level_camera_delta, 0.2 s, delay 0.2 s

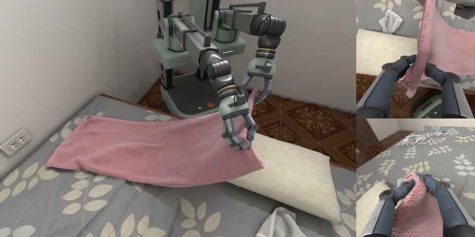R 206 425 302, 29 48 -83, -96 10 -27, 0, tips 0 -3 144, 12 6 148, -12 19 143. L 278 423 494, -13 87 -48, -96 1 27, 6, tips 0 16 144, 12 -3 147, -12 -12 142. Camera 775, 1 73 69, 100 -1 0

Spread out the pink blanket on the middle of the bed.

R462381483481506486500t500523485i500473484m500497499 L471381485470495508494t500476488i500524486m500506498
